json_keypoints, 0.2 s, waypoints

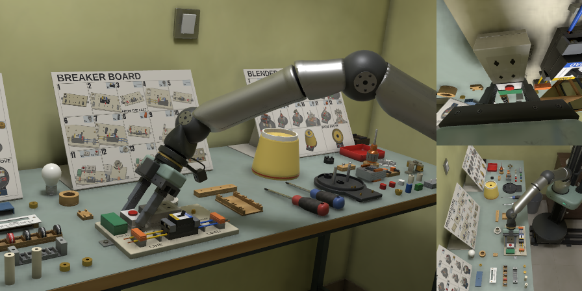R 814 49 35, 44 38 -81, -65 76 0, 51. Camera 601 1122 500, 5 -96 -27, -99 -7 9
{"arm": {"points": [760.5, 4.2, 133.2, 836.5, 22.1, 35.4, 790.5, 76.3, 35.4]}}

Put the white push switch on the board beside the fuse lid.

{"arm": {"points": [760.3, 4.3, 131.2, 833.3, 25.9, 33.5, 793.7, 72.6, 33.4]}}
